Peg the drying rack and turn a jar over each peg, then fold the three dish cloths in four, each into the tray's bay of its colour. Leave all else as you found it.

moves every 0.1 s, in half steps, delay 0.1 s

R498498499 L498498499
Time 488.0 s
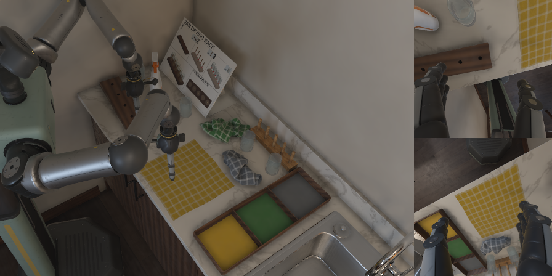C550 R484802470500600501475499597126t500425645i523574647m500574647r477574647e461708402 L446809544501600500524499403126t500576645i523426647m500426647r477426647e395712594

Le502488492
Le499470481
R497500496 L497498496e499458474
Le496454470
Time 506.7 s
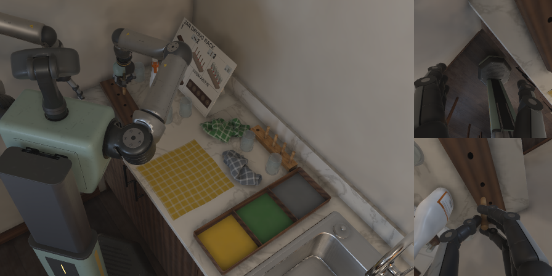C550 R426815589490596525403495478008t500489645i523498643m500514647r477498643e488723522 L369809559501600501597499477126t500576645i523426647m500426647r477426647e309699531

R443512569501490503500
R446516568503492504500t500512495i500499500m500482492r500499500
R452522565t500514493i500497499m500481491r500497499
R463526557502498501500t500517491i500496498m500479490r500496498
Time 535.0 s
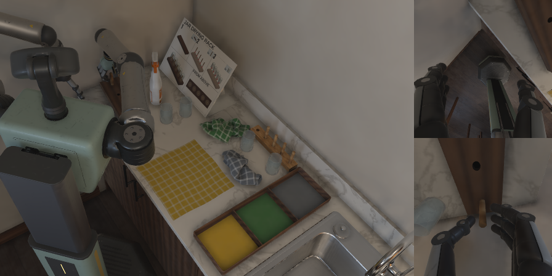C550 R407832617487596525411500455028t500477645i523522646m500522647r477522646e445744530 L369809559501600500597499477126t500576645i523426647m500426647r477426647e309698531

Rt500505500i500496500m500495500r500496500
Rt500505500i500496500m500495500r500496500
Rt500505500i500496500m500495500r500496500
Rt500505500i500496500m500495500r500496500
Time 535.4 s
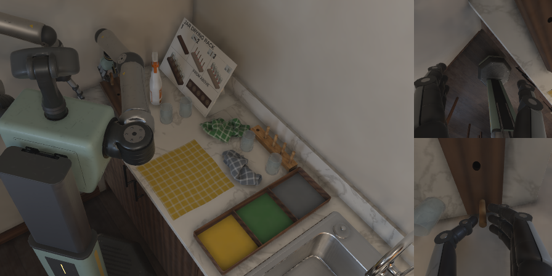C550 R407832617487596525411500455017t500482645i523517646m500516647r477517646e445744530 L369809559501600500597499477126t500576645i523426647m500426647r477426647e309698531

Rt500505500i500496500m500495500r500496500
Rt500503500i500496500m500498500r500496500
Rt500500499i500496500m500500499r500496500
Rt500499499i500495500r500496500
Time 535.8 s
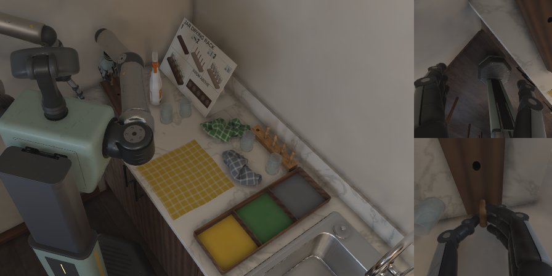C550 R407832617487596525411500455011t500485645i523513646m500514647r477513646e445744530 L369809559501600500597499477126t500576645i523426647m500426647r477426647e309698531

Ri500495500r500495500
Ri500495500
R503498495i500495500r500495500
Ri500499500m500501500r500498500
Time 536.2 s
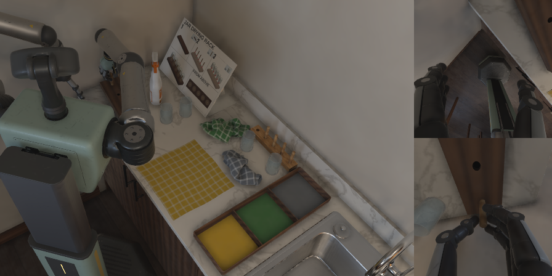C550 R407832617487596525411500455013t500484645i523507647m500515646r477508646e445744530 L369809559501600500597499477126t500576645i523426647m500426647r477426647e309698531

Rt500502500m500499500r500500499
Rr500501500
hold
hold
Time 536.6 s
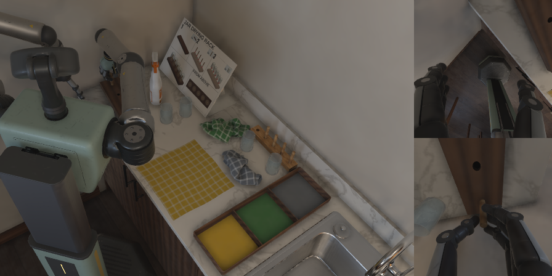C550 R407832617487596525411500455012t500485645i523507647m500515647r477507646e445744530 L369809559501600500597499477126t500576645i523426647m500426647r477426647e309698531

Ri500499500m500498500
Rr500499500
hold
Rt500502499m500498499
R503496495
R503494495
R503492495
hold
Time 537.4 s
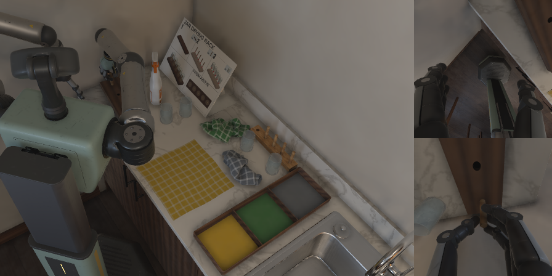C550 R407832617487596525411500455011t500485644i523506647m500515647r477507646e446744530 L369809559501600500597499477126t500576645i523426647m500426647r477426647e309698531

R503494495
hold
hold
hold
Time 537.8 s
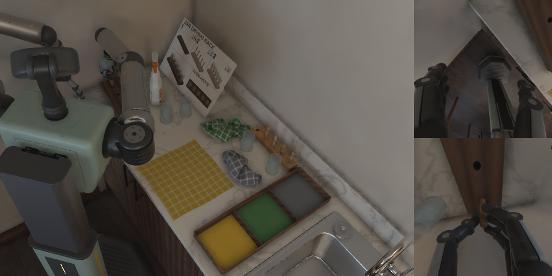C550 R407831617487596525411500455011t500486644i523506647m500515647r477507646e446744530 L369809559501600500597499477126t500576645i523426647m500426647r477426647e309698531

R500502496
R500504496
R503506495
R503504495
R503504495
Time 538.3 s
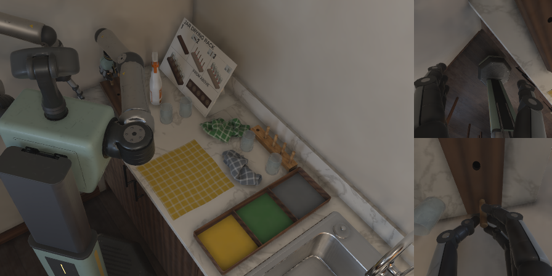C550 R407832617487596525411500455011t500486644i523506647m500515647r477507646e445744530 L369809559501600500597499477126t500576645i523426647m500426647r477426647e309698531

hold
hold
hold
Rt500501500m500499500
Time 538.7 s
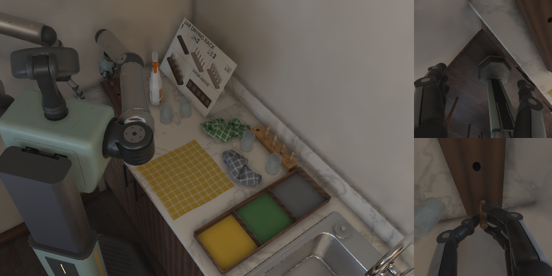C550 R407833617487596525411500455011t500486644i523506647m500515647r477507646e445745530 L369809559501600500597499477126t500576645i523426647m500426647r477426647e309698531

Rt500499500m500499500
R503496495i500501500m500501500r500501500
Rt500499500
R502496497t500499500i500502500m500502500r500502500
R502494497t500498500i500502500m500502500r500502500
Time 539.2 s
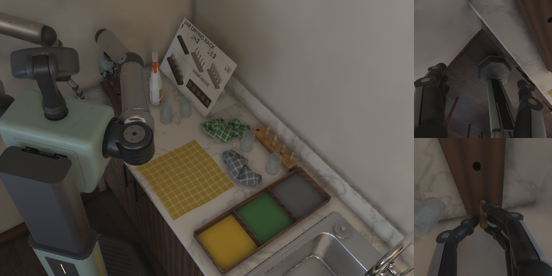C550 R407833617487596525411500455013t500485645i523506647m500516647r477507646e445745530 L369809559501600500597499477126t500576645i523426647m500426647r477426647e309698531

R501488494t500495500i500506500m500505500r500506500
R503478495t500491500i500513500m500508500r500513500
R503468495t500490500i500515500m500509500r500514500
R504462493t500493500m500505500
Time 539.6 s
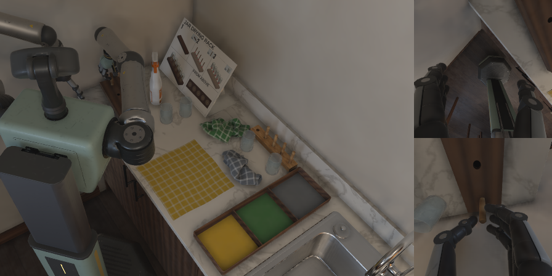C550 R407830617487596525411500455024t500479645i523514646m500521647r477515646e446743530 L369809559501600500597499477126t500576645i523426647m500426647r477426647e309698531

R504452493t500497500
R503448495m500499500
R503466495
hold
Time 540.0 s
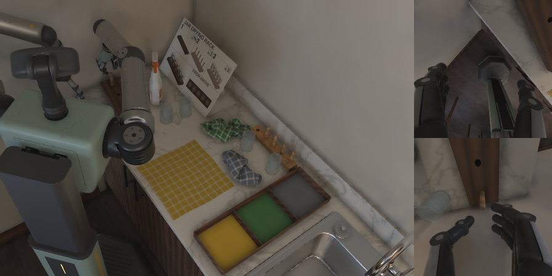C550 R407820617487596525411500455032t500475645i523523647m500525647r477523646e447737529 L369809559501600500597499477126t500576645i523426647m500426647r477426647e309698531

hold
hold
R527498465500506500500
R550492432500512500500
R562484422502514501500
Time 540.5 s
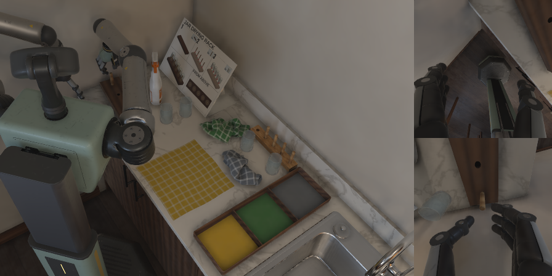C550 R410819612489596525409500458032t500474645i523523647m500524647r477523646e460732530 L368809559501600500597499477126t500576645i523426647m500426647r477426647e309698531

R560486421500514500500
R558490420498516499500
R555492423498516499500
R556492426499514502500
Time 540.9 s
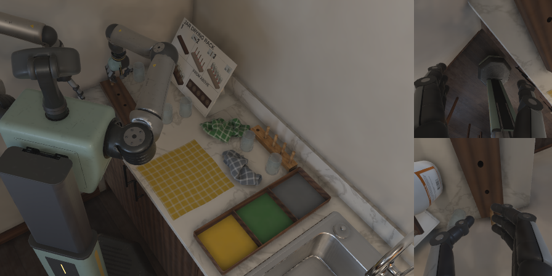C550 R422817598491596527406500467032t500474645i523523647m500524647r477523646e478728527 L369809558501600500597499477126t500576645i523426647m500426647r477426647e309698531

R558492425499514502500e572486469
R559492423498514499500
R557490424498514499500
R559490423498516499500
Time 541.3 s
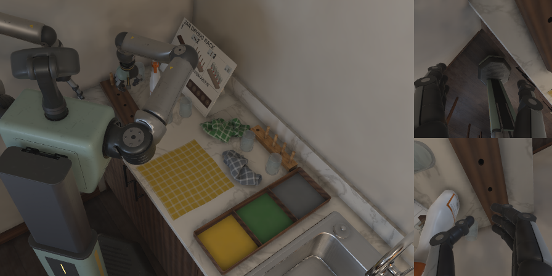C550 R434816582494596528403500478032t500474645i523523647m500524647r477523646e495725520 L369809559501600500597499477126t500576645i523426647m500426647r477426647e309699531

R558490425499516502500
R560490426499516502500
R563492430498516499500e553492454
R568494440498518499500e550492452
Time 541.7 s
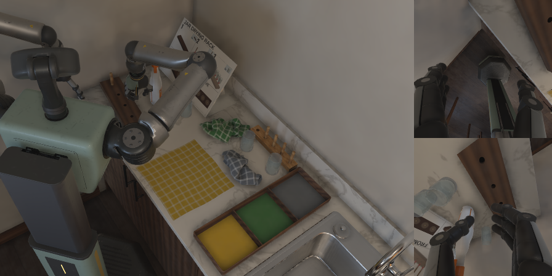C550 R447814566496596528401499490032t500474645i523523647m500524647r477523646e510724510 L369809559501600500597499477126t500576645i523426647m500426647r477426647e309699531

R576496451498520499500
R583498462498522499500e551498446
R586498473500522500500e546498443
R589498477500524500500e547506441
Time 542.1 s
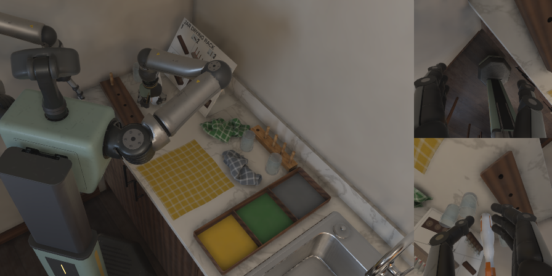C550 R464813555501596528400500504032t500474645i523523647m500524647r477523646e522723499 L369809558501600500597499477126t500576645i523426647m500426647r477426647e309699531

R586498477500524500500e543514444
R586498477500524500500e539514444
R589498477498522499500e534512443
R591498478500524500500e529502441
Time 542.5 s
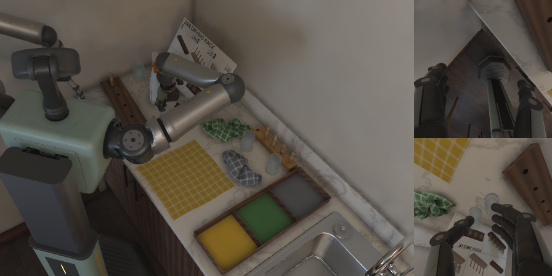C550 R487813550506596527403499525032t500474645i523523647m500524647r477523646e535726481 L369809559501600500597499477126t500576645i523426647m500426647r477426647e309699531

R586498477501524498500e524500445
R588498478501524498500e522510448
R580498481500522500500e519516453
R549498486
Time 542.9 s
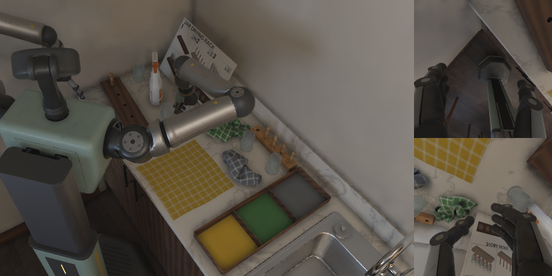C550 R504813546511596526408500539032t500475645i523523647m500524647r477523646e539727471 L369809558501600500597499477126t500576645i523426647m500426647r477426647e309699531

hold
hold
hold
R498498499
